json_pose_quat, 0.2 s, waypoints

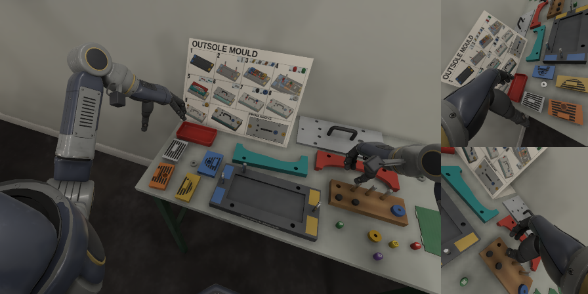R 535 -205 107, 0 0 -100, 92 39 0, 27, tips 15 26 125, 24 68 125, 6 68 125, -10 40 66, -22 39 60. L 485 340 163, 0 0 -100, -71 70 0, 96, tips 15 12 123, 21 -106 124, 4 -106 125, -13 -107 122, -28 -104 102. Base. Camera 106 27 606, 60 22 -77, 34 -94 0
{"right": {"position": [0.535, -0.205, 0.107], "rotation": [0.002, -0.552, -0.834, 0.000], "gripper": 0.027, "thumb": [0.015, 0.026, 0.125], "index": [0.024, 0.068, 0.125], "middle": [0.006, 0.068, 0.125], "ring": [-0.010, 0.040, 0.066], "little": [-0.022, 0.039, 0.060]}, "left": {"position": [0.485, 0.340, 0.163], "rotation": [0.002, 0.385, -0.923, 0.000], "gripper": 0.096, "thumb": [0.015, 0.012, 0.123], "index": [0.021, -0.106, 0.124], "middle": [0.004, -0.106, 0.125], "ring": [-0.013, -0.107, 0.122], "little": [-0.028, -0.104, 0.102]}, "base": [0.000, 0.000, 0.000]}

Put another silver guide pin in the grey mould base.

{"right": {"position": [0.538, -0.233, 0.098], "rotation": [0.001, -0.553, -0.833, 0.001], "ring": [-0.010, 0.041, 0.066]}, "left": {"position": [0.485, 0.340, 0.164]}}
